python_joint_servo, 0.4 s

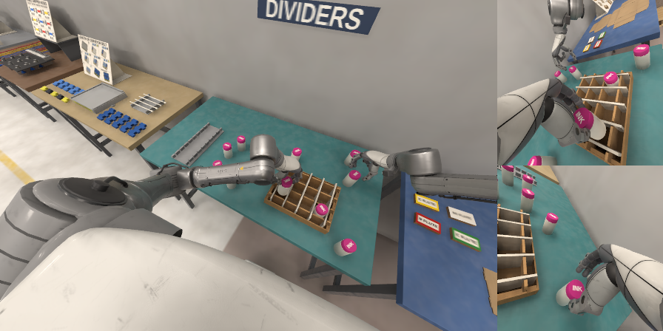R joints 81 55 -125 85 12 2 90, 701 -247 124, -1 1 -100, 77 63 0, 56, tips 13 15 134, 26 87 136, 7 87 135, -11 44 71. L joints 28 31 -50 127 30 -78 22, 500 32 160, 0 0 -100, -63 77 0, 38, tips 14 -25 134, 26 -79 135, 6 -79 135, -12 -47 60. Torso joints 905. Base. Camera 124 29 734, 54 24 -81, 41 -91 0
right.servo_j([1.418, 0.967, -2.186, 1.481, 0.212, 0.030, 1.572])
right.gripper.move(0.056)
right.move_thumb(0.013, 0.015, 0.134)
right.move_index(0.026, 0.087, 0.136)
right.move_middle(0.007, 0.087, 0.135)
right.move_ring(-0.011, 0.044, 0.071)
left.servo_j([0.485, 0.544, -0.876, 2.220, 0.532, -1.359, 0.390])
left.gripper.move(0.038)
left.move_thumb(0.014, -0.025, 0.134)
left.move_index(0.026, -0.079, 0.135)
left.move_middle(0.006, -0.079, 0.135)
left.move_ring(-0.012, -0.047, 0.060)
torso.move(0.905)
base.move(0.000, 0.000, 0.000)

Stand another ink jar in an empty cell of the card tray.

right.servo_j([1.414, 0.943, -2.192, 1.409, 0.227, 0.066, 1.558])
right.move_thumb(0.013, 0.014, 0.134)
right.move_ring(-0.011, 0.044, 0.070)
left.servo_j([0.486, 0.544, -0.876, 2.221, 0.533, -1.362, 0.391])
left.gripper.move(0.023)
left.move_thumb(0.015, -0.047, 0.129)
left.move_index(0.024, -0.067, 0.133)
left.move_middle(0.007, -0.068, 0.131)
